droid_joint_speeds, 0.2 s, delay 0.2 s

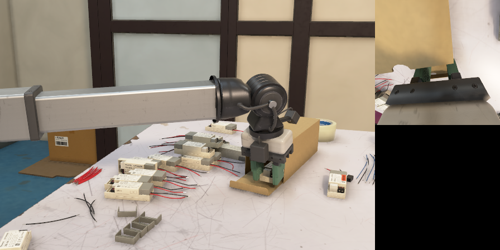R joints 20 93 268 306 10 -84 131, 1020 -367 30, 20 11 -97, 47 -88 -1, 34. Camera 457 -1039 368, 46 85 -26, 88 -48 0

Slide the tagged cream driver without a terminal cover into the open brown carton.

[0.00, 0.00, 0.002, 0.002, -0.01, 0.00, 0.02, 0.51]
